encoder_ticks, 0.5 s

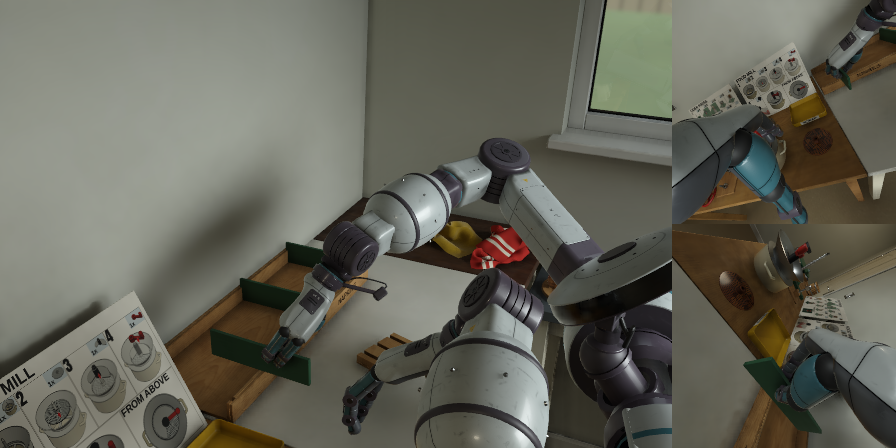R joints -16 127 59 117 91 -37 -20, 750 -137 968, 49 -13 -86, 24 97 -1, 2, tips 21 47 153, 29 69 155, 6 69 155. L joints 147 59 -62 144 95 -105 84, 471 164 1089, 0 0 -100, -100 0 0, 119, tips 21 14 152, 30 -130 154, 6 -130 154. Torso joints 252. Base. Camera 387 1056 1803, 19 -89 -41, -98 -22 1
1871,3495,2724,3384,3087,1626,1823,2,21,47,153,29,69,155,6,69,155,3720,2714,1345,3682,3134,852,2998,119,21,14,152,30,-130,154,6,-130,154,252,0,0,2048

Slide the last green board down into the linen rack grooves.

1781,3599,2759,3194,3202,1654,1655,0,24,74,143,29,52,148,7,59,150,3721,2715,1346,3681,3135,852,2998,119,21,14,152,30,-130,154,6,-130,154,251,0,0,2048
